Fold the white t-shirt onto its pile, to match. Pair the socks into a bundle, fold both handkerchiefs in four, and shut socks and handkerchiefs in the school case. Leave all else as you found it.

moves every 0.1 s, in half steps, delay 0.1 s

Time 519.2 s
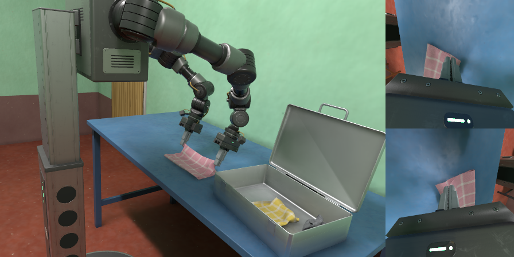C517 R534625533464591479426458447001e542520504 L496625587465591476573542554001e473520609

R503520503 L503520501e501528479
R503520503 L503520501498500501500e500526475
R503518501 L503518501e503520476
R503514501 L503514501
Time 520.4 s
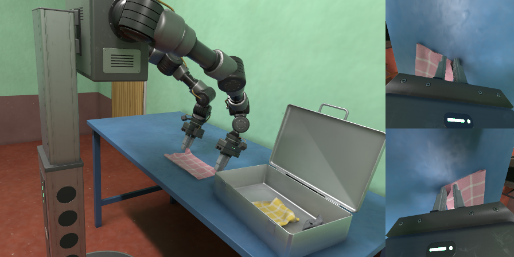C517 R537632535464591479426459447016e535527510 L499632589466591476573542554017e474527601

R511496509503500497500 L511496507503500497500
R514492510504500494500 L514492510504500494500
R514490510506500492506 L516488511504500492505
R516488510506500492500 L516486510504500492500
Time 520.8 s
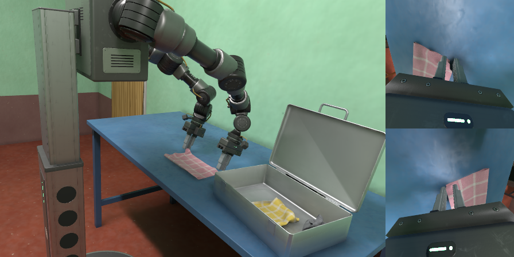C517 R540630537467593481424463446016e537525508 L501631591469593479575538555017e474525603

R511486509504500494504 L513486508506500492503
R511482507504500494500 L511482507506500492500
R508476506506500492500 L509476508506500492500
R508470506506500492500 L508470506506500492500
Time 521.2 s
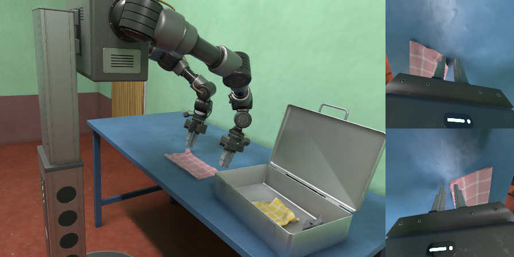C517 R542628538472595484423468445020e540522506 L504628592474595482576532556020e474522607

R508462506506500492503 L508464504506500492503
R506456504506500492500 L506458504506500492500
R506452504508500491504 L506452504506500492505
R503448503508500491500 L503448503506500492500
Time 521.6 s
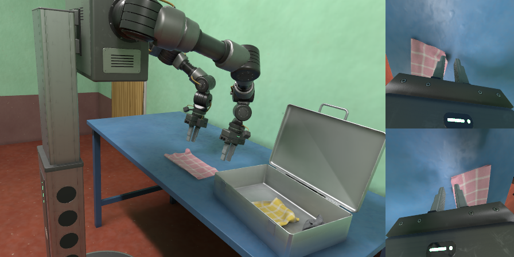C517 R544620539478597488421475444023e546515500 L506620593480597486578524557023e472515615

R503448501506500492500 L503448501506500492500
R502466499503500495500 L502466499
R500488500 L500488500
L501500502500500500500
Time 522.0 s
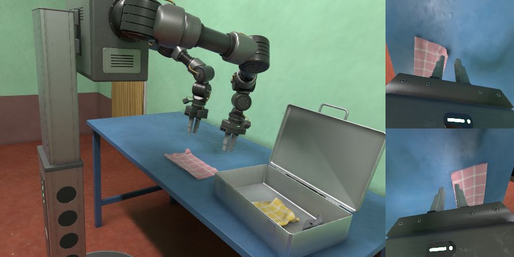C517 R544610540484598493420483443024e550508494 L506610594485598490579518558025e470508621

L501500502
hold
R497500499502498499505 L497498499
R492502496504488499500 L491496503499500498500
